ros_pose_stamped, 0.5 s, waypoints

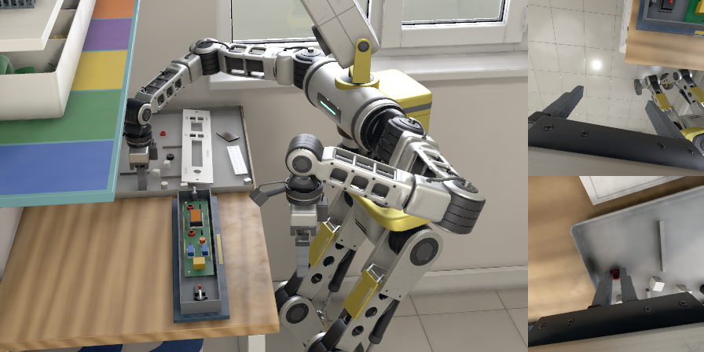R 503 -281 20, 1 0 -100, -32 -95 0, 15. L 358 380 199, 0 0 -100, -42 -91 0, 110. Base. Camera 894 1469 1075, -33 -80 -51, -92 39 -1
right_pose: {position: {x: 0.5032, y: -0.2806, z: 0.0203}, orientation: {x: -0.986, y: 0.164, z: -0.003, w: 0.001}}
right_gripper: {position: 0.0152}
left_pose: {position: {x: 0.3581, y: 0.3797, z: 0.1987}, orientation: {x: 0.976, y: -0.217, z: -0.001, w: 0.001}}
left_gripper: {position: 0.1100}
base: {forward: 0.0000, left: 0.0000, turn_left: 0.000}

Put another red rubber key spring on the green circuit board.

right_pose: {position: {x: 0.4947, y: -0.2583, z: 0.0747}, orientation: {x: -0.987, y: 0.159, z: 0.002, w: -0.002}}
right_gripper: {position: 0.0000}
left_pose: {position: {x: 0.3579, y: 0.3798, z: 0.1987}, orientation: {x: 0.977, y: -0.212, z: 0.002, w: -0.001}}
